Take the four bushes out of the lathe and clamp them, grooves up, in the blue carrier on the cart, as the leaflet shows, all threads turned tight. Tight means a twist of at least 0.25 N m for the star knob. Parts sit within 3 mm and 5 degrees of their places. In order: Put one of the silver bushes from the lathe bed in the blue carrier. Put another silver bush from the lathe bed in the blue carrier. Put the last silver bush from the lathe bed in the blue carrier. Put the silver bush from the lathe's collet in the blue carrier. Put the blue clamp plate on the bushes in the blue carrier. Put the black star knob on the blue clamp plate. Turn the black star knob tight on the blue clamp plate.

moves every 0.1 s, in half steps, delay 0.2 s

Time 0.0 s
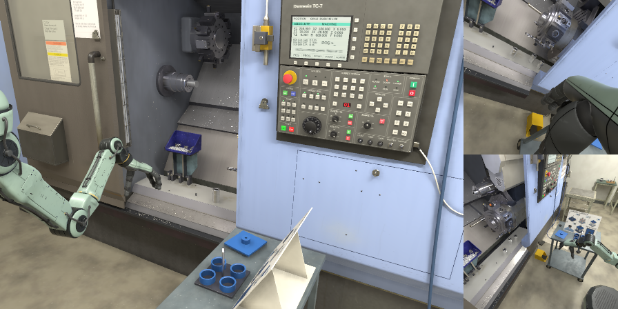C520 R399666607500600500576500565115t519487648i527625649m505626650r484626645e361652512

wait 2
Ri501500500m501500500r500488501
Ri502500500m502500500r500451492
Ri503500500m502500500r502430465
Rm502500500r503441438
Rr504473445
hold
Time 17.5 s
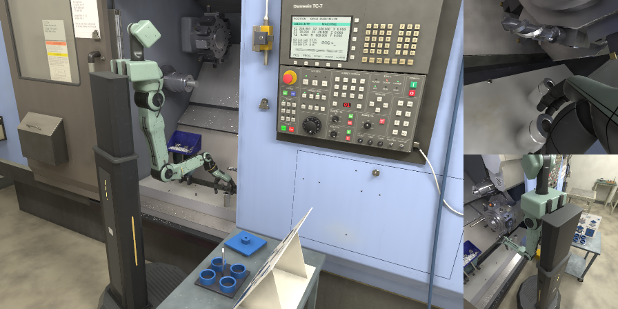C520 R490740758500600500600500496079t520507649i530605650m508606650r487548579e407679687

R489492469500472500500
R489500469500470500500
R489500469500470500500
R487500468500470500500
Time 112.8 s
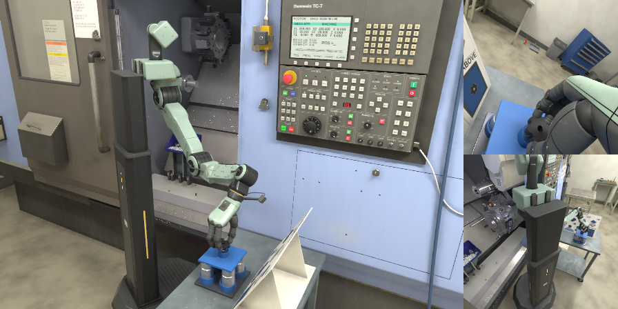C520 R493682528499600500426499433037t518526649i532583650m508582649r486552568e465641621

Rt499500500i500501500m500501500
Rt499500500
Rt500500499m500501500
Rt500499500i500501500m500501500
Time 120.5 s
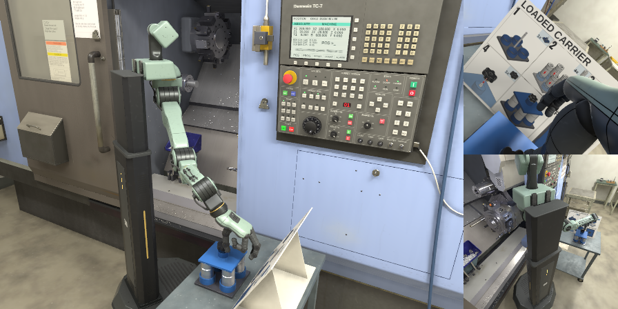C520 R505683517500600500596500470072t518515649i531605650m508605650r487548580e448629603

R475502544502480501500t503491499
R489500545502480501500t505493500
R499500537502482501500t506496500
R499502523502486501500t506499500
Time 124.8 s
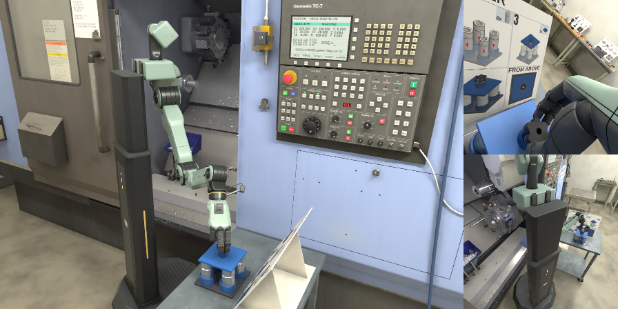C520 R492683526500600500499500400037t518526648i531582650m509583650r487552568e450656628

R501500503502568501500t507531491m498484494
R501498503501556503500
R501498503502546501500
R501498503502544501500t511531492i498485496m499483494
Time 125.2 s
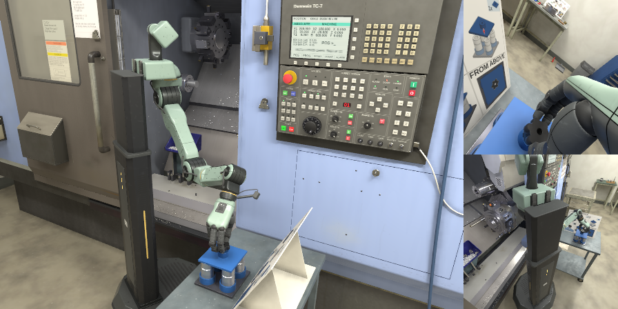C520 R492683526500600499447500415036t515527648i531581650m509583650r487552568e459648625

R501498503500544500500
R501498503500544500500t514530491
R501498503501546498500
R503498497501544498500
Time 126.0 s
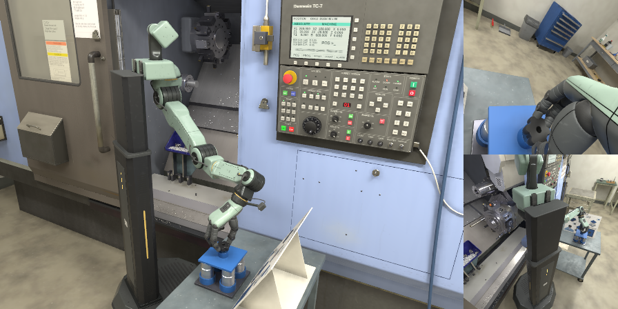C520 R492683528499600500407499463029t510530647i532579649m507577648r487552568e470628614

Rt522533490i496481494m500485495
Rt513519496i498489497m500492497
Rt501502500i500499500m500499500
Rt500499500i500501500m500501500
Rm500501500
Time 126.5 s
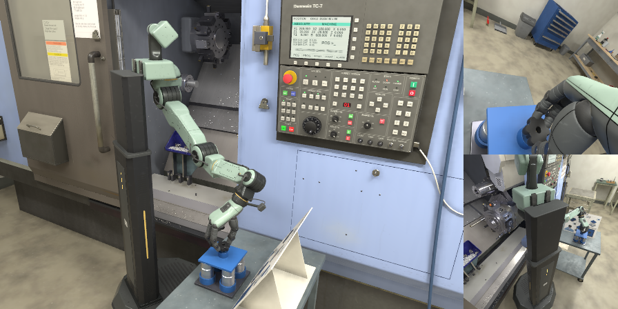C520 R492683528499600500407499464029t511530647i532579650m507577649r487552568e470627613

Rt502500500i500502500m501501500
Rt502500500m501502500
Rt503496500i499505500m501505500
Rt508492501i499510500m501511500r500498505
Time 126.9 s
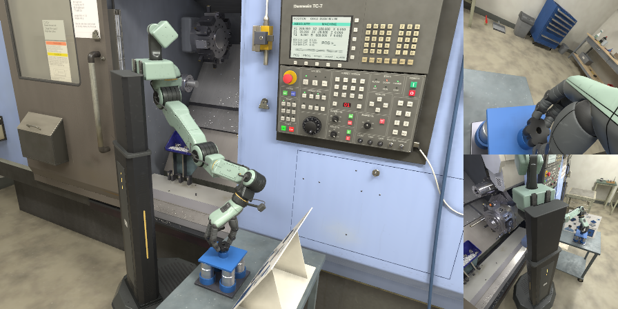C520 R492683527499600500406499465032t508528647i533580650m507578649r487552568e470626613

Rt511489501i499515500m501517501r500497508
Rt512487501i499513500m501517500r500497508
Rt507488500i499510500m500512500r500499506
Rt501493500i499507500r500500504
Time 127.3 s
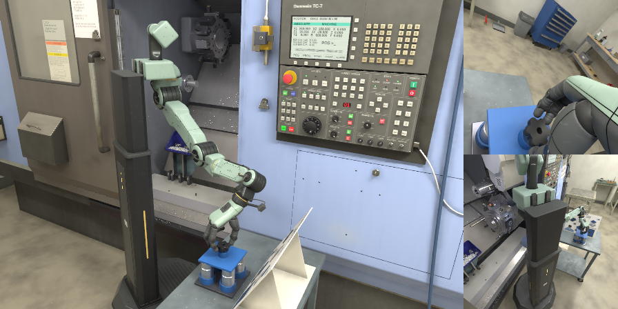C520 R492683527500600500406500466051t515520648i532590650m508590649r487550572e471626613

Rt498498500i500504500r500500503
hold
R500494500500496500500
R500478500500490500500
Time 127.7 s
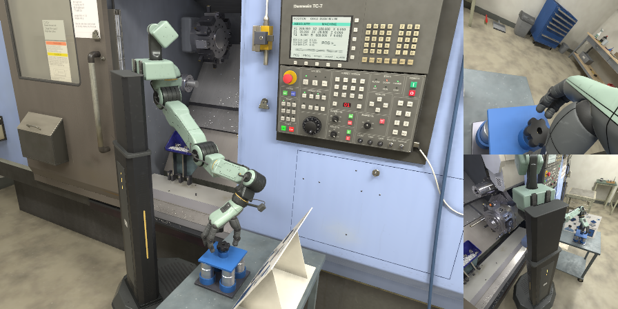C520 R492683527500600500406500466073t521509648i531601650m508601649r487549579e470626613

R499464502500482500500
R498456506500476500500
R494452513500472500500
R489454521500472500500
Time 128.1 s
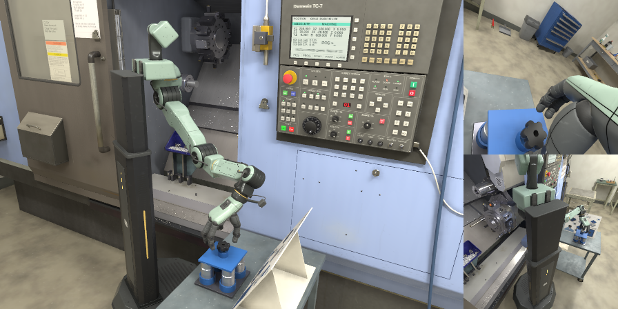C520 R492679527500600500409500458072t520510648i531602650m508601649r487549580e469629614

R484458528502472501500
R479458534502470501500
R475456537500468500500
R475458537500468500500
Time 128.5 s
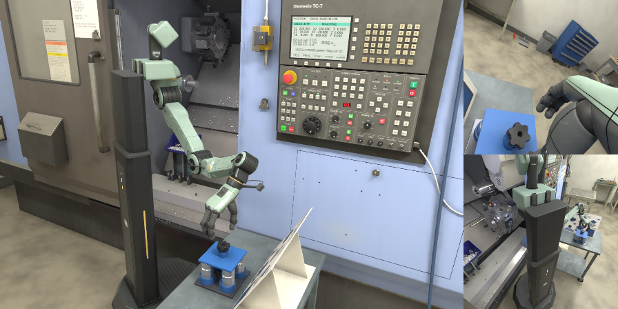C520 R490668531500600500420500440072t520510648i531602650m508601649r487549580e465639620

R478460536502472501500
R483468530502478501500
R487476520502484501500
R493488510502490501500
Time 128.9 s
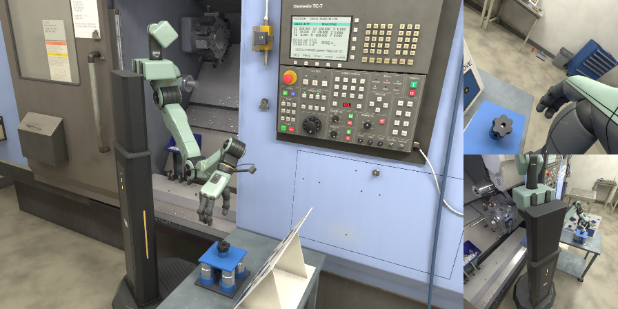C520 R485659539500600499436500423072t520510648i531602650m508601649r487549580e460648626

hold
R500500500
hold
hold
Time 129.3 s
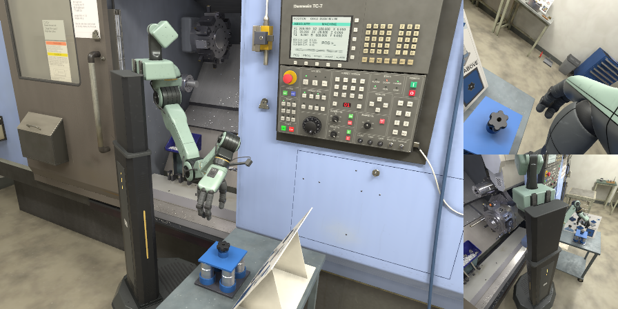C520 R483656542500600500443500418072t520510648i531602650m508601649r487549580e459650627

hold
hold
hold
hold
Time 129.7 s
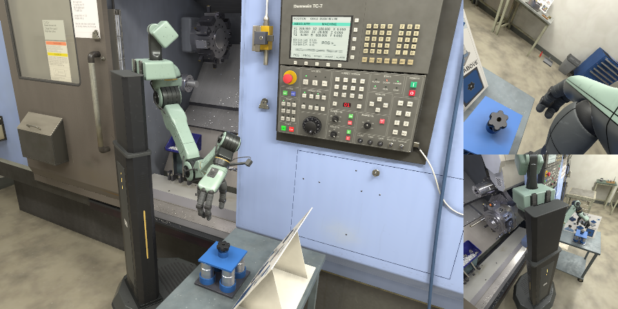C520 R483656542500600500443500418072t520510648i531602650m508601649r487549580e459650627

hold
hold
hold
hold
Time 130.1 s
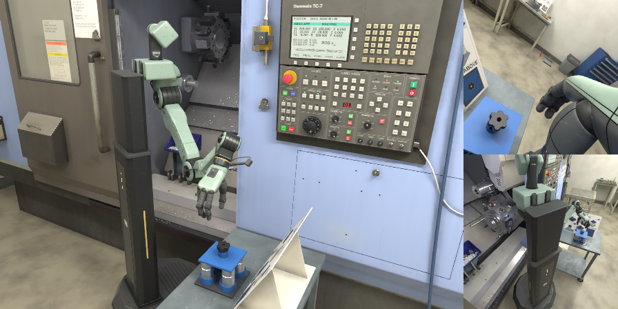C520 R483656542500600500443500418072t520510648i531602650m508601649r487549580e459650627

done
